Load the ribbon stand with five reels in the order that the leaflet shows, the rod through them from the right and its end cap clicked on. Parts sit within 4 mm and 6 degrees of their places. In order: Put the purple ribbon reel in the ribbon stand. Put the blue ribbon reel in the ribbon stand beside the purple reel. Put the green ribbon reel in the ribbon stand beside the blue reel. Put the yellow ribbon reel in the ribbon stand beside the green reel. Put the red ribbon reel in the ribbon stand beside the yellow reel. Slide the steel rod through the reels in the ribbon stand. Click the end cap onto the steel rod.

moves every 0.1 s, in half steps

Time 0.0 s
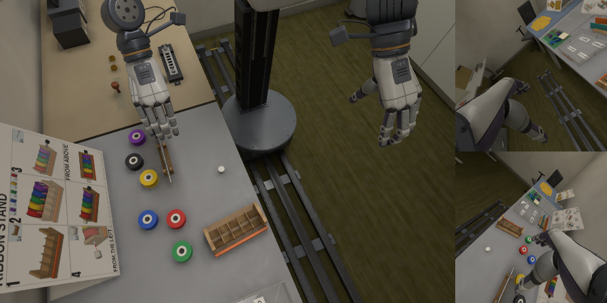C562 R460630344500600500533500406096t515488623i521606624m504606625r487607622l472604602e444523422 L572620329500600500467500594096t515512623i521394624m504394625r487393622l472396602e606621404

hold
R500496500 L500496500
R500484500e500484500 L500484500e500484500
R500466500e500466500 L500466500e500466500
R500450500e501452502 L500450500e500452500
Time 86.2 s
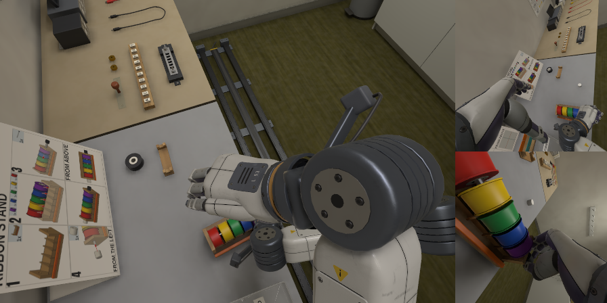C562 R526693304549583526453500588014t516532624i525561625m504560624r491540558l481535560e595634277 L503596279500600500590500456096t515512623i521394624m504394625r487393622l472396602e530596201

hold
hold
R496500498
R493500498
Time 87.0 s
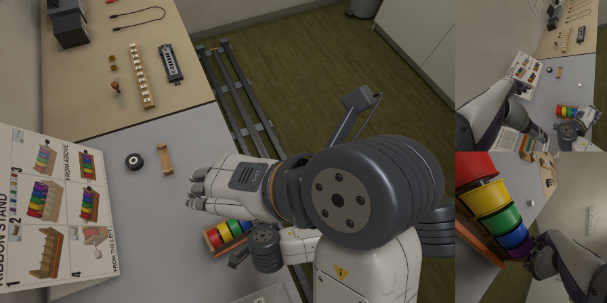C562 R525693303549583526453500588013t516533624i525561625m504560624r491540558l481535560e594633276 L503596279500600500590500456096t515512623i521394624m504394625r487393622l472396602e530596201

hold
hold
R498500497512498506500
R499500496524496512500
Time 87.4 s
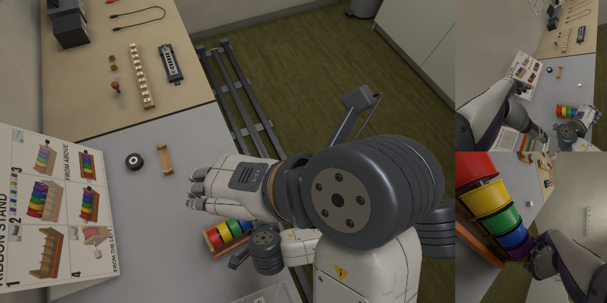C562 R524693303547583531453494588014t516533624i525561625m504560624r491540558l481535560e594633276 L503596279500600500590500456096t515512623i521394624m504394625r487393622l472396602e530596201

R499500493531496517500
R498500494531498517500
R498502494529500515500
R498502494527500512500
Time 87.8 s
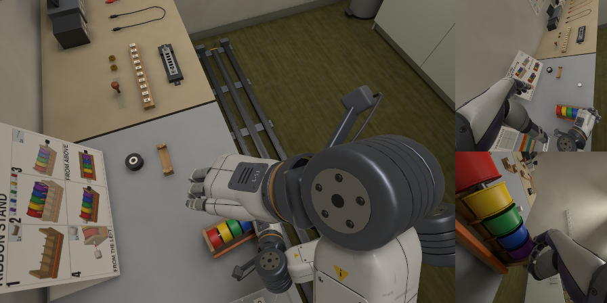C562 R524693303538579548454471584013t516533624i525561625m504560624r491540558l481535560e595635273 L503596279500600500590500456096t515512623i521394624m504394625r487393622l472396602e530596201

R498500494516500508500
R498500497
R499500498501500502500
hold
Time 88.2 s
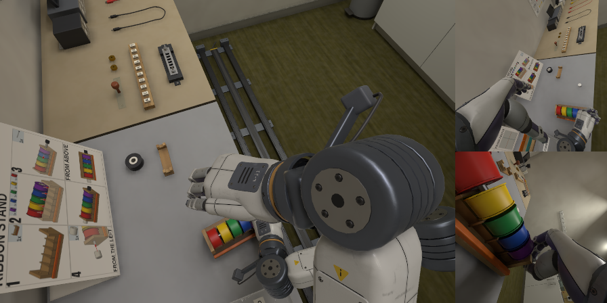C562 R524693302536577552455466582013t516533624i525561625m504560624r491540558l481535560e595635271 L503596279500600500590500456096t515512623i521394624m504394625r487393622l472396602e530596201

R499500498
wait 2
Rt501519493i498490496m500491496l500500501
Rt500501500i500499500m500499500l500501500
Rt500498500i500502500m500502500l501500500
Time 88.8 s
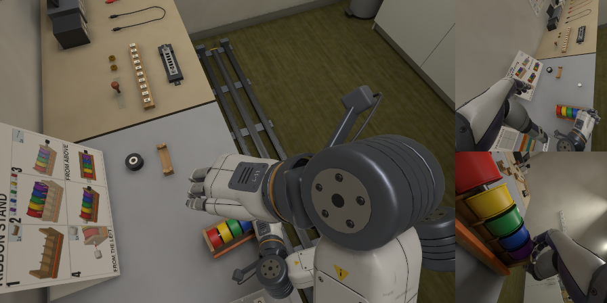C562 R524693302536577552455466582016t516531624i525562626m504561624r491540558l481535560e595635271 L503596279500600500590500456096t515512623i521394624m504394625r487393622l472396602e530596201

Rt500496500i500504500m500505500l501500500
Rt500490499i500510499m500511500r500500502l500501500
Rt500486500i500515500m501517501r500500504l499502499
Rt500490501i499515500m502510501l499503500
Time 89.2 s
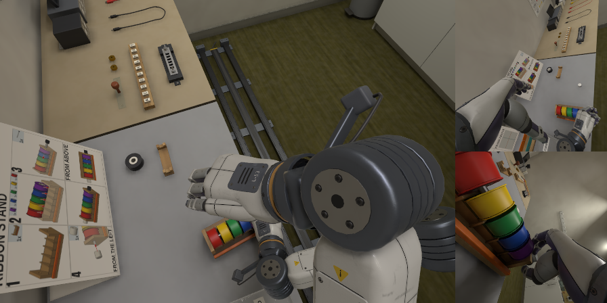C562 R523693302536577552455466582040t516520624i525575625m504575625r491540561l480536559e595635271 L503596279500600500590500456096t515512623i521394624m504394625r487393622l472396602e530596201

Rt499496501l499502499
Ri499500500r499500502l500501500
Ri500496500m501499500l500501500
R500482500r500500502
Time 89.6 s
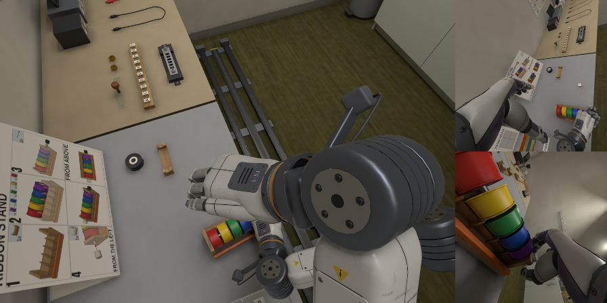C562 R523693302536577552454466582044t515518625i524577625m506575625r490540563l479538559e595635271 L503596279500600500590500456096t515512623i521394624m504394625r487393622l472396602e530596201

R501448502i500497500r500500502e510500530
R500418503r500500502
R501402502r500500502
R502410499
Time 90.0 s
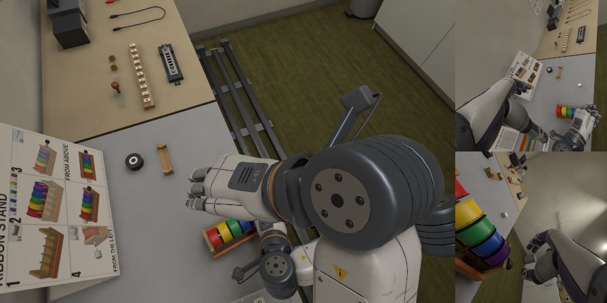C562 R523676302535578552454466582042t515518625i524575625m506575625r490540565l479539559e597635277 L503596279500600500590500456096t515512623i521394624m504394625r487393622l472396602e530596201

R500434500
R500462500
hold
R501496502
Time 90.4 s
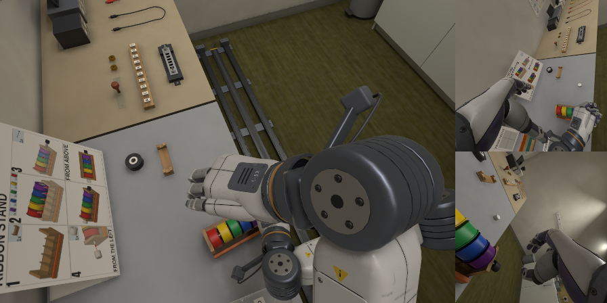C562 R524670302536577552455466582042t515518625i524575625m506575625r490540566l479539559e598634280 L502596279500600500590500456096t515512623i521394624m504394625r487393622l472396602e530596201

hold
hold
B501500499
B503497492
B508492480
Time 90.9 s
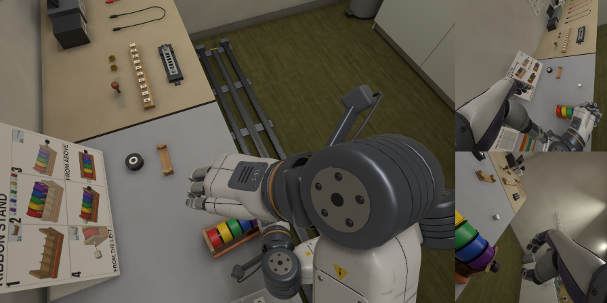C562 R524669303536577552455466582042t515518625i524575625m506575625r490540566l479539559e598634281 L503596280500600500590500456096t515512623i521394624m504394625r487393622l472396602e530596203

B515485464
B522479450
B528476438
B533474430
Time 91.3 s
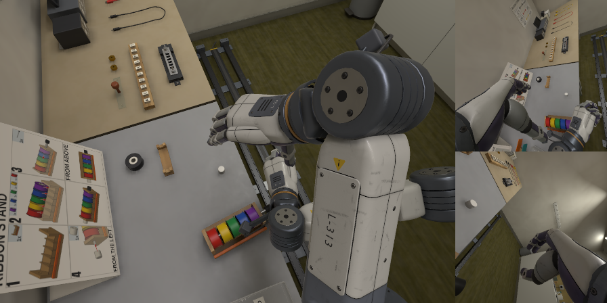C562 R535669327543577547466466588042t515518625i524575625m506575625r490540566l479539559e605634295 L511596307500600500583500444096t515512623i521394624m504394625r487393622l472396602e528596226

B536472424
B538474423
B538478425
B537481429
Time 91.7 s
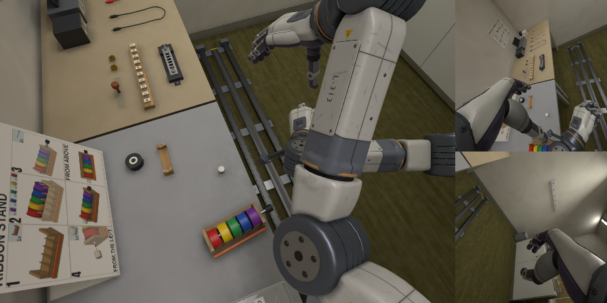C562 R557670363552578536486466593042t515518625i524575625m506575625r490540566l479539559e619634316 L530596349500600500569500428096t515512623i521394624m504394625r487393622l472396602e529596266

B533485438
B527489450
B520493463
B512496478
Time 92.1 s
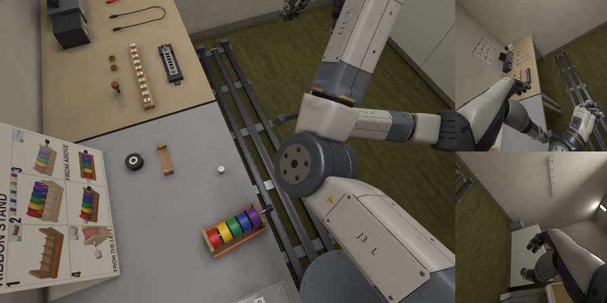C562 R575670384557578528500466594042t515518625i524575625m506575625r490540566l479539559e629634328 L545596374500600499557500418096t515512623i521394624m504394625r487393622l472396602e532596292

hold
hold
hold
hold
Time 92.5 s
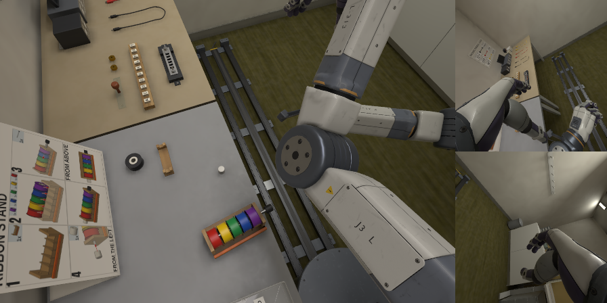C562 R576669385557577527501466594042t515518625i524575625m506575625r490540566l479539559e630634329 L547596375500600500556500417096t515512623i521394624m504394625r487393622l472396602e532596294

hold
hold
hold
hold
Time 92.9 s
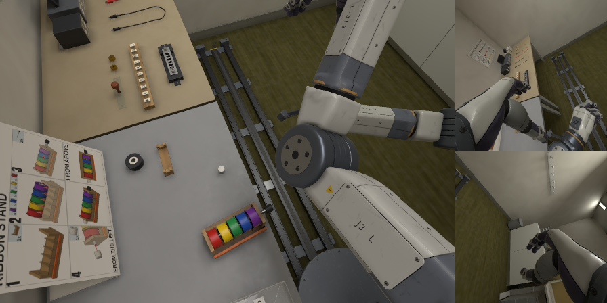C562 R577670385557577527501466594042t515518625i524575625m506575625r490540566l479539559e630634329 L547596376500600500556500417096t515512623i521394624m504394625r487393622l472396602e532596294

hold
Li499500500m500504500
Li498500500m500524497r500516501l500505502
Li496500500m501551480r500543492l502529507
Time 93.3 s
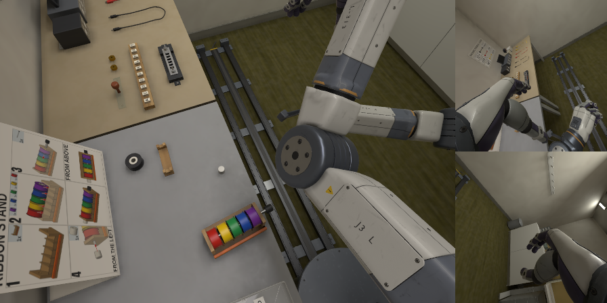C562 R577669385557577527501466594042t515518625i524575625m506575625r490540566l479539559e630634329 L547596376500600500556500417096t515512623i520394624m504401625r487396622l472397603e532596294

Li495500500m502555456r502562465l506558491
Lm502535456r503549448l507559463
Lm501513473l505534455
Lr501504480l501508466
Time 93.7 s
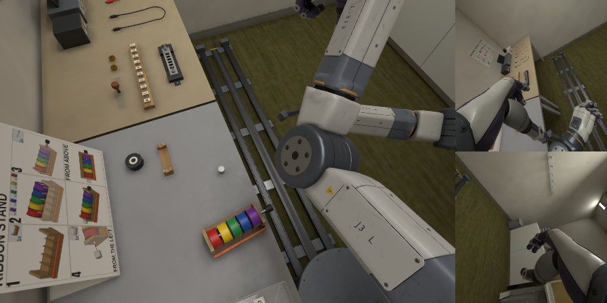C562 R576669385557577527501466594042t515518625i524575625m506575625r490540566l479539559e630634329 L547596376500600500556500417072t515512623i515396624m506455579r490460575l479462574e532596294

Lm500501495r500500495l500500489
R499500498 L499502498t500497501i500503501r500499495l500499495
R496502485498494507500 L487522493498506504500t500488501i500512501e475506487
R490506467495488516500 L471548482495514509500t500489501e444512467
